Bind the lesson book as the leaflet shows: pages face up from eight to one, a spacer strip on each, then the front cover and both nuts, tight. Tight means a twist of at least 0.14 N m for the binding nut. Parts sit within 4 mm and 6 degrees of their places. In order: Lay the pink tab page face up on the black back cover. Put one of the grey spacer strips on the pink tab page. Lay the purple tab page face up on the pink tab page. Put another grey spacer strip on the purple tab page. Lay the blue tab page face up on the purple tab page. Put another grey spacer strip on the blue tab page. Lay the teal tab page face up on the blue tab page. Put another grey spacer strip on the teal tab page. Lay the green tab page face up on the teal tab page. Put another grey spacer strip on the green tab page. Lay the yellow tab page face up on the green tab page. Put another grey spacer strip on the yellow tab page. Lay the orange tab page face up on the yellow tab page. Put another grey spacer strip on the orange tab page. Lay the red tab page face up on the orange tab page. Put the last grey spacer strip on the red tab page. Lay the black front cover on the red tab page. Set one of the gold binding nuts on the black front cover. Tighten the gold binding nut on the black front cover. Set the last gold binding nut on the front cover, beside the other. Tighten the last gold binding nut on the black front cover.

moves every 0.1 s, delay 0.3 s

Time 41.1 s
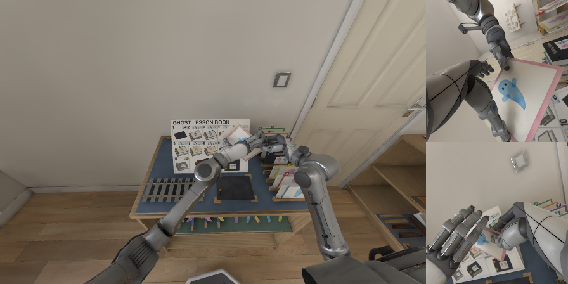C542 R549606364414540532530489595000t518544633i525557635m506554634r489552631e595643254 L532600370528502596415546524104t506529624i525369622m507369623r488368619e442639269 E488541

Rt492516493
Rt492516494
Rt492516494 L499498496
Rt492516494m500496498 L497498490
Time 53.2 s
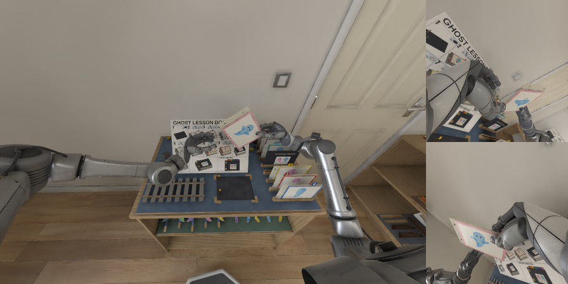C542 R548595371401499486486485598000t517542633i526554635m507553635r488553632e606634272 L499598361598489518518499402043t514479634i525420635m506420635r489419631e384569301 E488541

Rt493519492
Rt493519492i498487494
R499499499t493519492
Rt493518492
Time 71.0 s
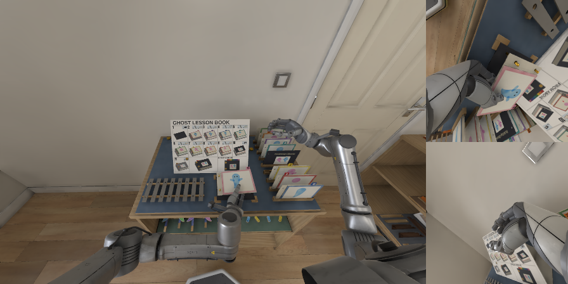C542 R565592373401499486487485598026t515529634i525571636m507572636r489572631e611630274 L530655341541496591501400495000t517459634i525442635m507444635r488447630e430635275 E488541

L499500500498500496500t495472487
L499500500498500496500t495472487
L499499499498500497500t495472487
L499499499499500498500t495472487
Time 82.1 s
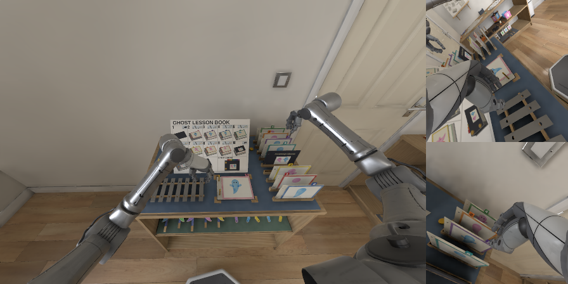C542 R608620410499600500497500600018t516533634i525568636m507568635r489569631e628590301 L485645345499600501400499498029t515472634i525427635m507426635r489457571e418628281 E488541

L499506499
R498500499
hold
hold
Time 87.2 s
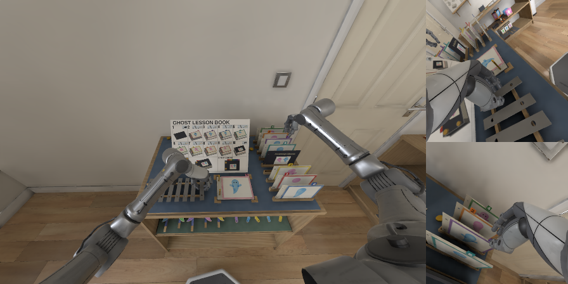C542 R608626411500600500497500600018t516533634i525568636m507568635r489569631e627593301 L485662345500600500400500497016t516465634i525432635m506433635r489456564e417632276 E488541

L513478500t501487496r500498499e502489516
L517482501t501487496e500485519
L520487502500501500500t501487497
L522492503500502500500t500487497e506486518
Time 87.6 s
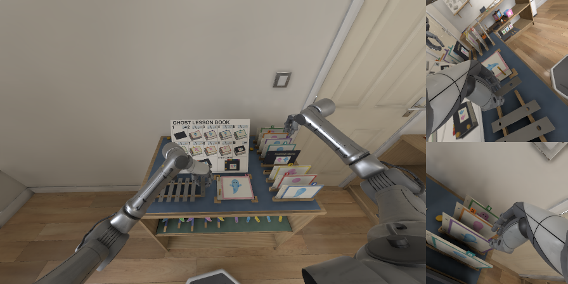C542 R608626411500600500497500600018t516533634i525568636m507568635r489569631e627593301 L487654346500600500400500497016t516465634i525432635m507433636r489455561e418629279 E488541

L522496503500502499500t500487496e504485518
L520498503500502499500t500487496
L517500502500502499500t500487496e506489514
L515501501t500487496e504489513
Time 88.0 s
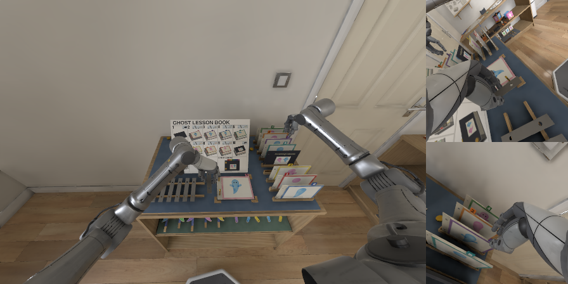C542 R608626411500600500497500600018t516533634i525568636m507568635r489569631e627593301 L496649347500600500400500498016t516465635i525432635m507433636r489453560e419624286 E488541

L512503501t500487496e502490511
L510504500t500487496m500507497e502492508
L507505500t500487496
L505504499t500487496i500505499e500494505
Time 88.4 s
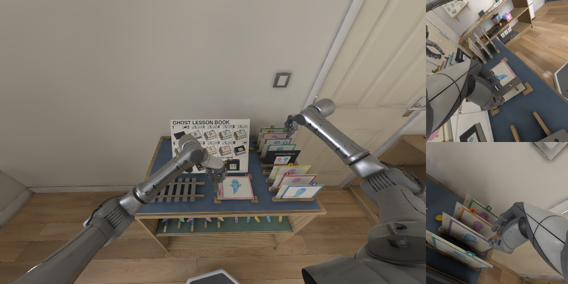C542 R608626411500600500497500600018t516533634i525568636m507568635r489569631e627593301 L503649348500600499400500501016t516465635i525432635m507433636r489453560e420619291 E488541

L503503498t500487496
Lt500487496e498494505
L500500499t500488496
Lt500488496
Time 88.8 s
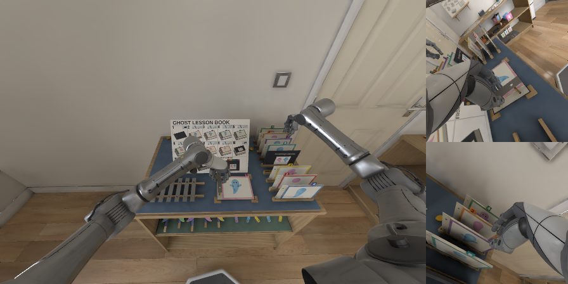C542 R608626411500600500497500600018t516533634i525568636m507568635r489569631e627593301 L507651349500600499400500501016t516465634i525432635m507433636r489453560e420617293 E488541

Lt500488496
Lt500488496
Lt500488496
Lt500488497m499508497
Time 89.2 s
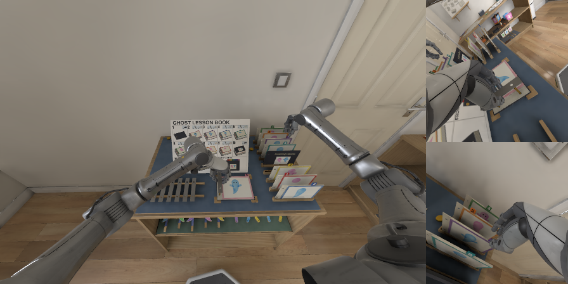C542 R608626411500600500497500600018t516533634i525568636m507568635r489569631e627593301 L507652349500600500400500501016t516465634i526432635m507433636r489453560e419616294 E488541

L499500498501501500500t500488497
L499501498t500488497
L498502498t500487497
Lt500487496
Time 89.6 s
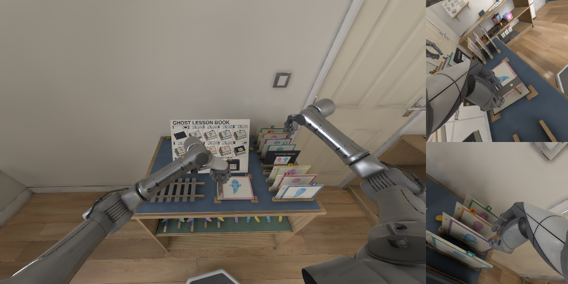C542 R608626411500600500497500600018t516533634i525568636m507568635r489569631e627593301 L507652349501600500400501501017t516465634i526432635m507433636r489453560e419616294 E488541

Lt500487496
Lt500487496
Lt500487496
Lt500487496
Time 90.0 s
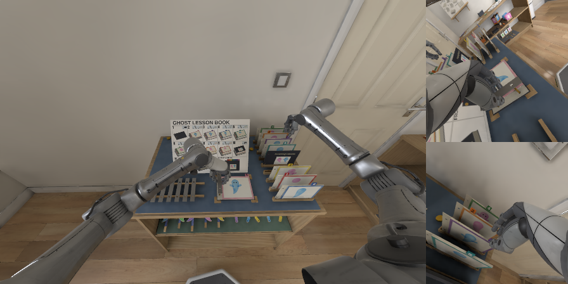C542 R608626411500600500497500600018t516533634i525568636m507568635r489569631e627593301 L507653348501600500400501502016t516465634i526432635m507433636r489453560e419616294 E488541

Lt500487496
Lt500487496
Lt500487496
Lt500487496
Lt500487496
Lt500487496
Lt500487496
Lt500488496
Lt500488496
Lt500487496
Lt500487497
Lt500488497
Lt500487497
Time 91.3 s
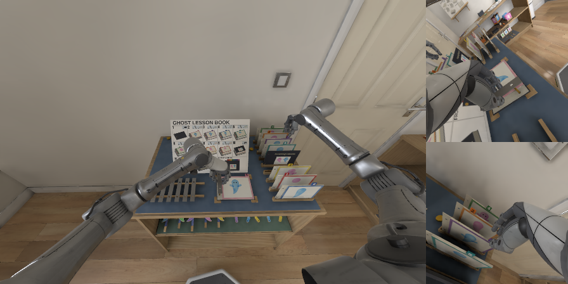C542 R608626411500600500497500600018t516533634i525568636m507568635r489569631e627593301 L507653348501600500400501502016t516465634i526432635m507433636r489453560e419616294 E488541

Lt500487496
Lt500487496
Lt500487496
L500501499t500488496
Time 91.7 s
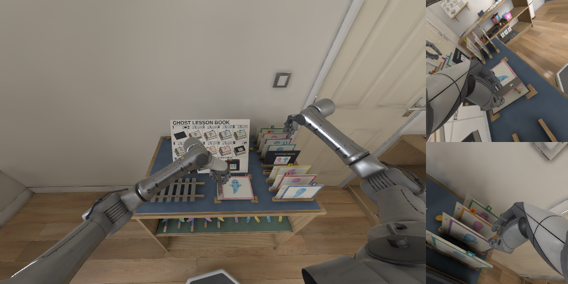C542 R608626411500600500497500600018t516533634i525568636m507568635r489569631e627593301 L507653348501600500400501502016t516465635i526432635m507433636r489453560e419616294 E488541

L500502499t500488496
L499502499t500488496
L499502499t500487497
L499503499t500488497
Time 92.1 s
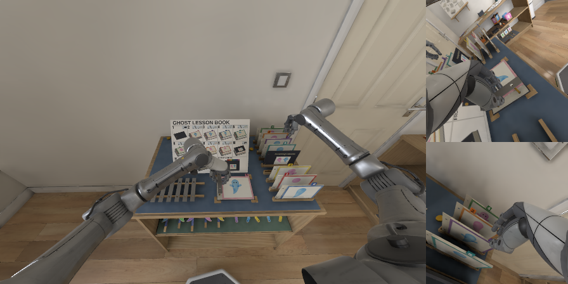C542 R608626411500600500497500600018t516533634i525568636m507568635r489569631e627593301 L507653349501600500400501502016t516465634i526432635m507433636r489453560e419616294 E488541

L499504498t500487497
L499503498t500487496
L500503499t500487496
L500502499t500487496
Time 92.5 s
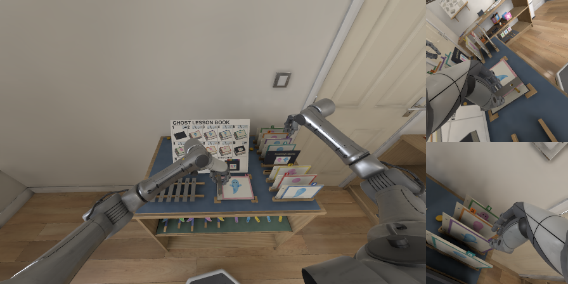C542 R608626411500600500497500600018t516533634i525568636m507568635r489569631e627593301 L507654349501600500400501502017t516465634i526432635m507433636r489453560e419617293 E488541

L500502499t500488496
L499501499t500488496
Lt500488496
Lt500488497
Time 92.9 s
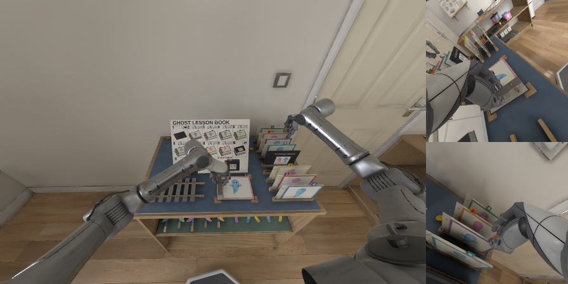C542 R608626411500600500497500600018t516533634i525568636m507568635r489569631e627593301 L507656349500600500400500502016t516465634i526432635m507433636r489453560e420617293 E488541

Lt500488497
Lt500488497
L500501498t500487496i499505498
L499503498t500487496
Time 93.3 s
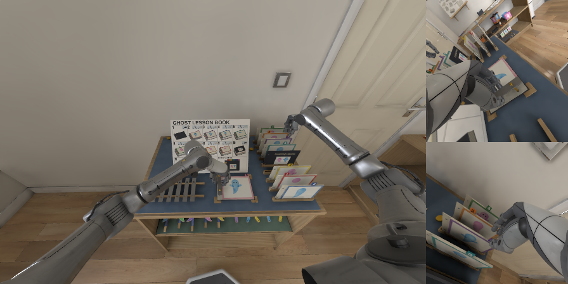C542 R608626411500600500497500600018t516533634i525568636m507568635r489569631e627593301 L507656349501600500400501502017t516466634i526432635m507433636r489453560e420618293 E488541

L499504498t500487497
L499505499t500488497
L500505499t500487497
L500505499t500487496
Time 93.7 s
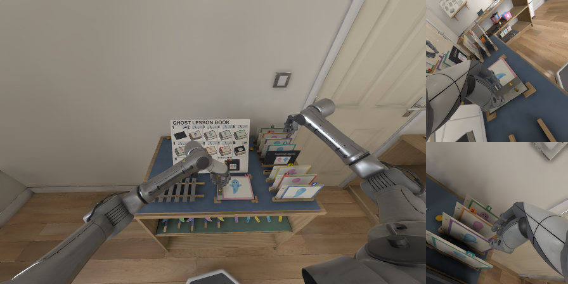C542 R608626411500600500497500600018t516533634i525568636m507568635r489569631e626593301 L507657348501600500400501502016t516465634i526432635m507433636r489453560e420618292 E488541

L499505499t500487496
L499505499t500487496
L499505498t500487496
L499504498t500487496
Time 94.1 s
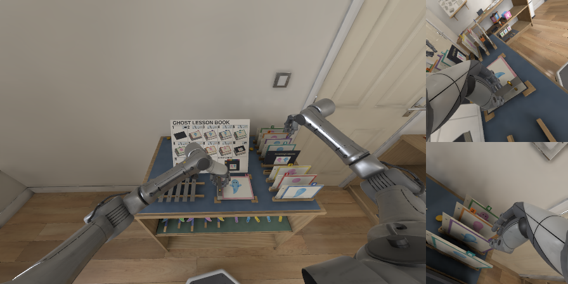C542 R608626411500600500497500600018t516533634i525568636m507568635r489569631e627593301 L507660348501600500400501502016t516465635i525432635m507433636r489453560e420619292 E488541

L499504499t500487496
L499504499t500487496
Lt500487496
Lt500487496
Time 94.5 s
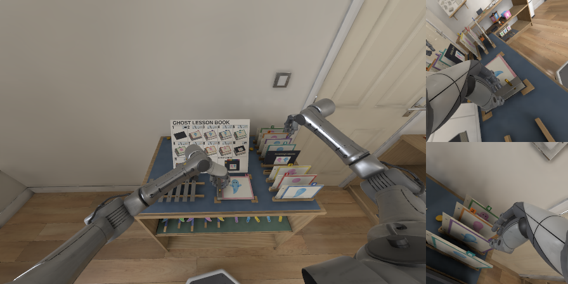C542 R608626411500600500497500600018t516533634i525568636m507568635r489569631e627593301 L507662348501600500400501502016t516465634i526432635m507433636r489453560e420619291 E488541

Lt500487496
Lt500487496
Lt500489497m500507497
Lt500495499i500502500m500503499
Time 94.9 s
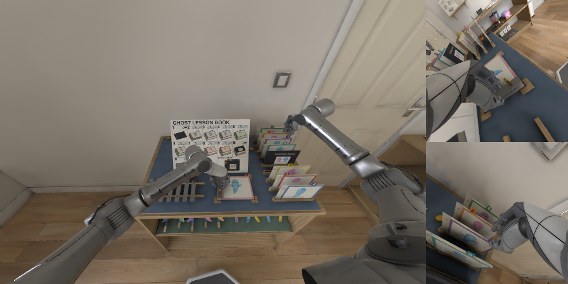C542 R608626411500600500497500600018t516533634i525568636m507568635r489569631e627593301 L507663348501600500400501502016t516465634i526432635m507433636r489453560e420620291 E488541

Lt500501500i500499500m499500500
Lm500499500
Li500499500
Lt500500499i500499500m500499500
Lt500502500i500498500m500498500
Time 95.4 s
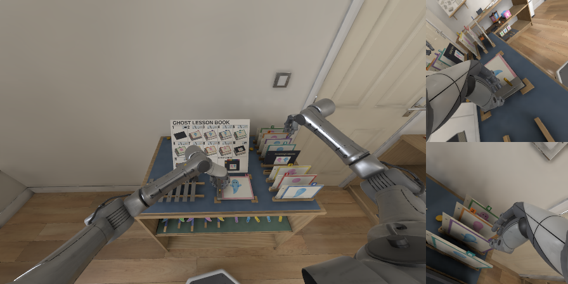C542 R608626411500600500497500600018t516533634i525568636m507568635r489569631e627593301 L507663348501600500400501502018t516467635i526432635m507433636r489453560e420620291 E488541

Lt499506500i500495500m500493500r500501502
Li500495500m500495499r500502505
Lt500503500r500501506
Li500500501r500501506
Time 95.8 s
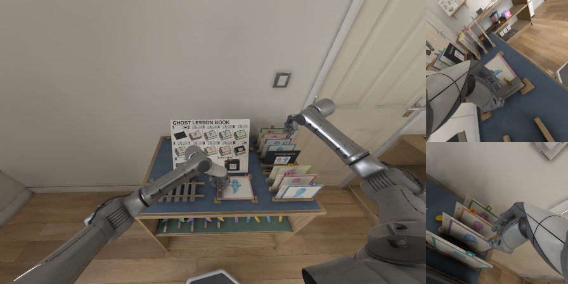C542 R608626411500600500497500600018t516533634i525568636m507568635r489569631e627593301 L507663348501600500400501502021t516468634i526430635m507431636r489453560e420620291 E488541

Li500501500r500501505
Li500501500r500502504
hold
hold
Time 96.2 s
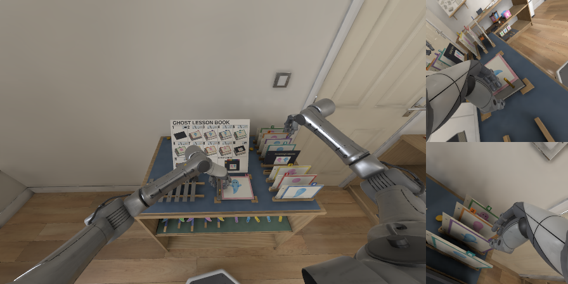C542 R608626411500600500497500600018t516533634i525568636m507568635r489569631e627593301 L507663348501600500400501502031t515473634i526425635m507426635r489455567e420620291 E488541

L499494499
L499488499
L499481499
L500476499
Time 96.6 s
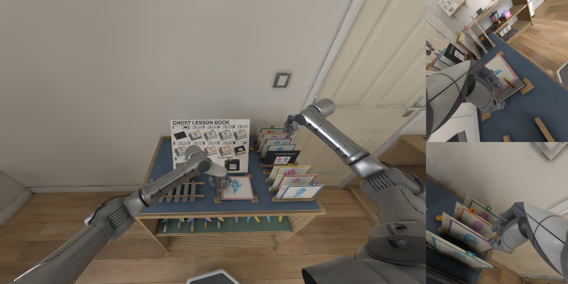C542 R608626411500600500497500600018t516533634i525568636m507568635r489569631e627593301 L507663348501600500400501502030t515473634i526426635m507426635r489457571e420620291 E488541

L500473499
L500473499
L499476499
L499481499
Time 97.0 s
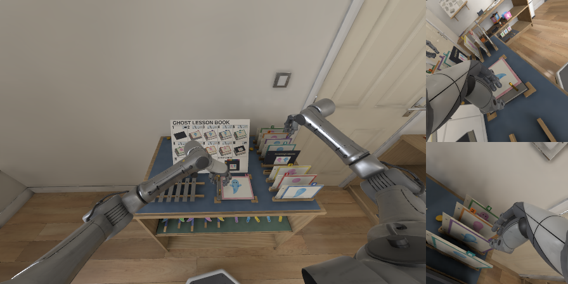C542 R608626411500600500497500600018t516533634i525568636m507568635r489569631e627593301 L507655348501600501400501502030t515473634i526426635m507426635r489457571e419618293 E488541

L499486499
L499489499
L499493499
hold
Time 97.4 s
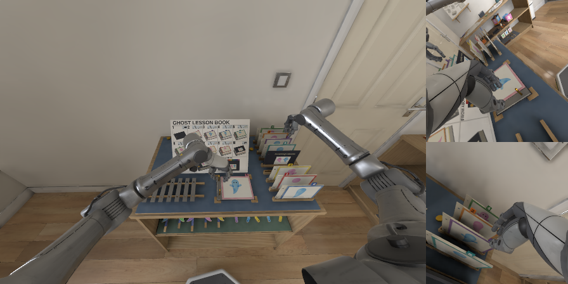C542 R608626411500600500497500600018t516533634i525568636m507568635r489569631e627593301 L507647348501600501400501502030t515473634i526426635m507426635r489457571e418614295 E488541

hold
hold
R500503498 L500499498
R500509498
R500516498
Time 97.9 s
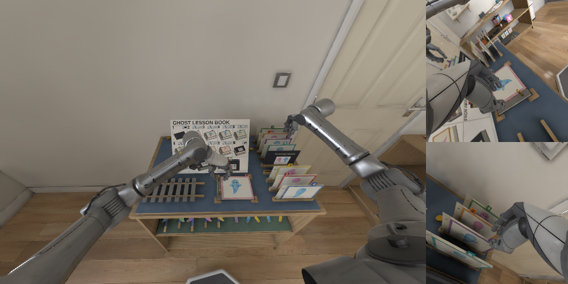C542 R608626411500600500497500600018t516533634i525568636m507568635r489569631e627593301 L507644349501600500400501502030t515473634i526426635m507426635r489457571e418613296 E488541

R500518498
R500518498
R500516498
R499512499500500499500
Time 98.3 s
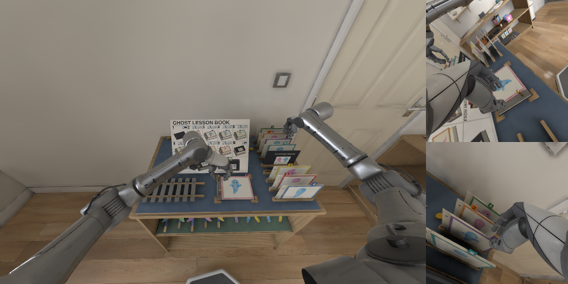C542 R608631411500600500497500600018t516533634i525568636m507568635r489569631e626594301 L507644348501600500400501502030t515473634i526426635m507426635r489457571e418613296 E488541

R499509499
R499507498
R500506498
hold
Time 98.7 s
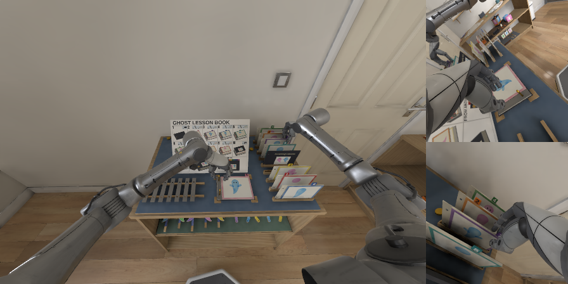C542 R608638411500600500497500600018t516533634i525568636m507568635r489569631e625598300 L507644348501600500400501502030t515473634i526426635m507426635r489457571e418613296 E488541

hold
hold
Rt500502500i500497500m500499500r500499500
Rt501505500i500494500m500495500r500496500
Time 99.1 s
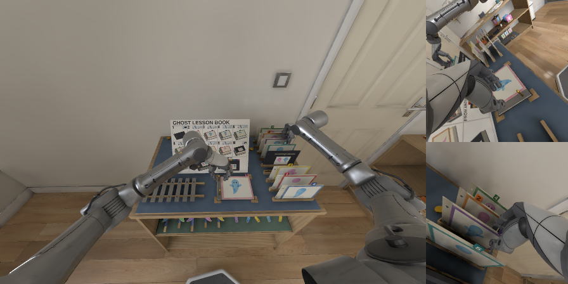C542 R609640411500600500497500600018t516533634i525568636m507568635r489569631e624599299 L507644348501600500400501502030t515473634i526426635m507426635r489457571e418613296 E488541

Ri500494500
Rt501504500i500494500m500495500r500496500
Rt501504500i500494499m500495500r500496500
Rt501504500i500494499m500495500r500496500
Rt500502500i500497500m500495500r500496500
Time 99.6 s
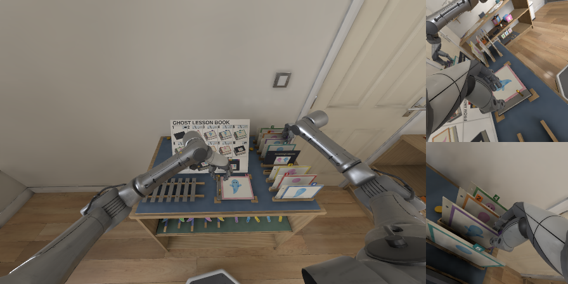C542 R609640411500600500497500600008t516538634i525562636m507563635r489565631e624599299 L507644348501600500400501502030t515473634i526426635m507426635r489457571e418613296 E488541

Rt500504499i499498499m500499500r500495500
Rt501514495i498493497m500498498r500493500
Rt503523491i497488495m499495497
Rt503525489i498486494m499494496r500496498
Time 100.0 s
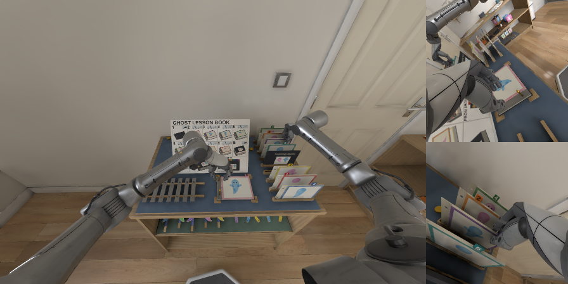C542 R609640411500600500497500600002t517539635i525558636m507558636r489560631e624599299 L507644348501600500400501502030t515473634i526426635m507426635r489457571e418613296 E488541

Rt503525490i498486494m499493497r500494497 L499499499
Rt502524490r500495498
Rt502525490r500496498
Rt502525489m500494497
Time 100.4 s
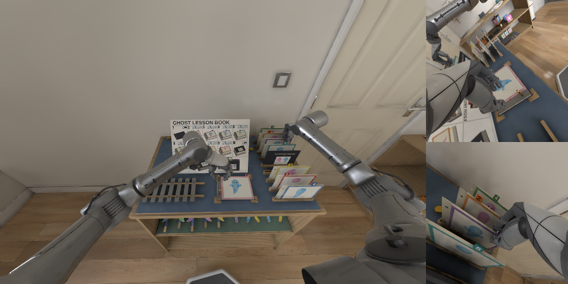C542 R609640411501600500497500600000t517541634i525557635m506558635r489557632e624599299 L507644348501600500400501502030t515473634i526426635m507426635r489457571e418613296 E488541

Rt502525489 Lt500502500i500498500m500498500
R499497498t502525490 L499499498501501501500t500503500i500497500m500497500
R499495498t502524490 L498498498502501501500
R499493499t502524490 L498497498504501501500
R499491499t502525490 L498496497505501502500
R499489499t502525490 L497496497506502503500
R499487498t502525490 L496496497508503503500
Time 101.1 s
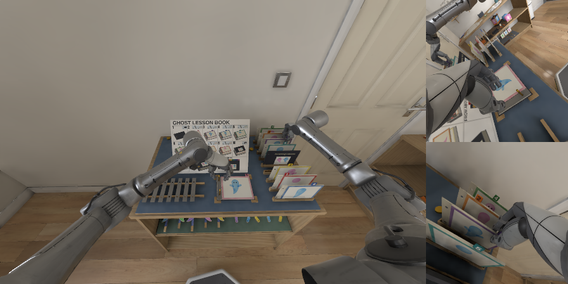C542 R609640411500600500497500600000t517541634i526557635m506557635r489557631e625599299 L507644348500600501400500502035t514475634i526424635m507424635r489457571e418613296 E488541

R499486498t502525489 L496495497509503503500
R499484499t502525489 L495494496510503504500
R499482499t502525490 L495494496511504504500
R499480499t502524490i496486494 L495494495513505505500
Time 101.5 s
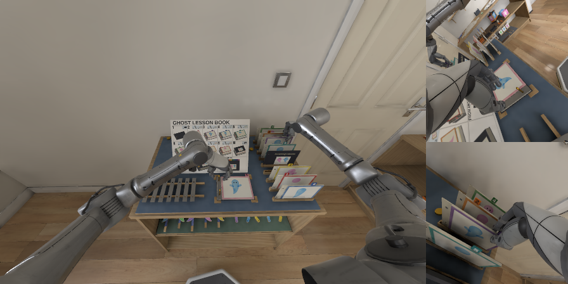C542 R609637411501600500497500600000t517541634i526557635m506557635r489557631e625597300 L506643348497600508400496504036t514476634i526423635m507423635r489457571e416613296 E488541

R500479499t502524490 L495493495514505506500
R500477499t502524489m500495497 L494493495515506506500
R500476498t502524490i498484493r500498499 L493493496515506507500
R499475499t501524490m500495498 L493493496515507507500
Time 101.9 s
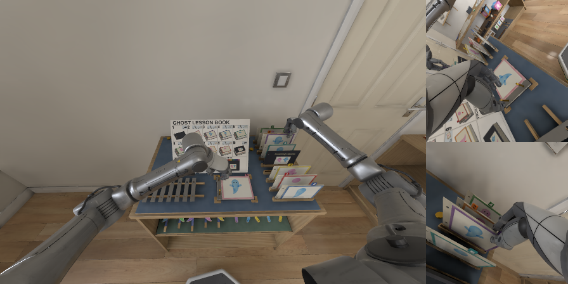C542 R608630411501600500497500600000t517541634i525557635m506557635r489557631e626594300 L504641348492596526401489509036t514476634i526423635m507423635r489457571e414612295 E488541

R499475499t501524490 L493493496515507508500
R499476499t501524490 L493493495515507508500e495499499
R499476498t501524490 L494493495515507508500
R499475498t501524490 L495493496515507508500
